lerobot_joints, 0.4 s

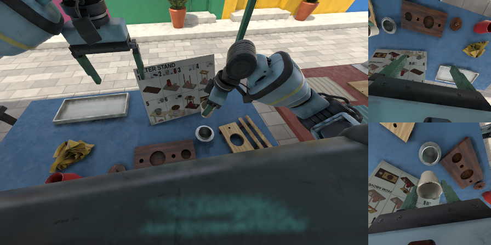R joints 75 41 -53 119 74 -100 8, 431 -155 229, 14 22 -97, -86 50 -1, 57. L joints 110 26 -66 97 -82 115 -106, 446 115 388, 0 0 -100, 0 100 0, 110. Torso joints 485. Base. Camera 126 -11 596, 56 -9 -83, -16 -99 0
{"right_j1.pos": 74.9, "right_j2.pos": 41.0, "right_j3.pos": -52.6, "right_j4.pos": 119.5, "right_j5.pos": 74.4, "right_j6.pos": -99.6, "right_j7.pos": 7.6, "right_grip.pos": 52, "left_j1.pos": 109.6, "left_j2.pos": 25.9, "left_j3.pos": -66.1, "left_j4.pos": 97.1, "left_j5.pos": -82.2, "left_j6.pos": 114.9, "left_j7.pos": -106.3, "left_grip.pos": 100, "t1.pos": 485.2, "forward.pos": 0.0, "left.pos": 0.0, "turn_left.pos": 0.0}

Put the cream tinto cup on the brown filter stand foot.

{"right_j1.pos": 67.9, "right_j2.pos": 37.6, "right_j3.pos": -59.9, "right_j4.pos": 124.5, "right_j5.pos": 67.5, "right_j6.pos": -94.3, "right_j7.pos": 0.5, "right_grip.pos": 33, "left_j1.pos": 109.6, "left_j2.pos": 26.0, "left_j3.pos": -66.1, "left_j4.pos": 97.1, "left_j5.pos": -82.2, "left_j6.pos": 114.9, "left_j7.pos": -106.3, "left_grip.pos": 100, "t1.pos": 485.2, "forward.pos": 0.1, "left.pos": 0.0, "turn_left.pos": 0.0}
